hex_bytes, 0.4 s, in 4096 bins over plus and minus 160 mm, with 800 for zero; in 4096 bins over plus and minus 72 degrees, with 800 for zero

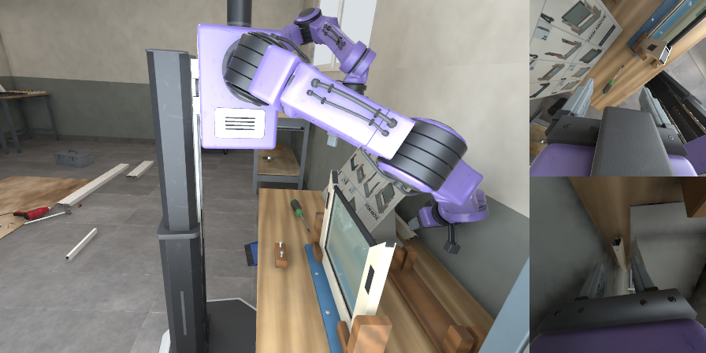R 502 401 681, 12 70 70, -99 17 0, 46. L 237 164 731, 0 100 0, -84 0 -55, 85. Base. Camera 496, 2 37 93, 100 -5 0

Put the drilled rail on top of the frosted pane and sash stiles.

7FE80C91C7FE7F280493880080080080080080019A800800800
